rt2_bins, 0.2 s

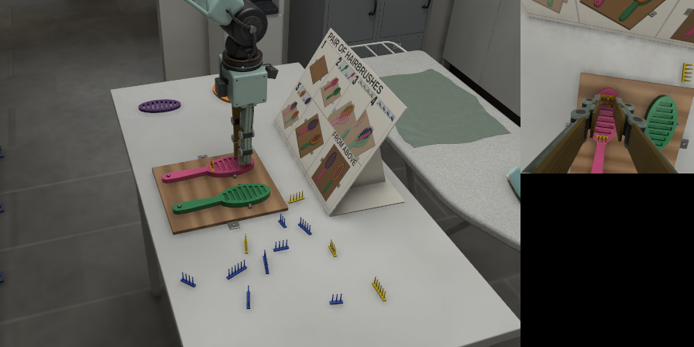R 932 120 935, -1 0 -100, 1 -100 0, 25. Base. Camera 577 -1039 1779, 26 76 -60, 95 -32 1

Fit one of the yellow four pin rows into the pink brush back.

0 128 128 128 128 128 128 195 128 128 128
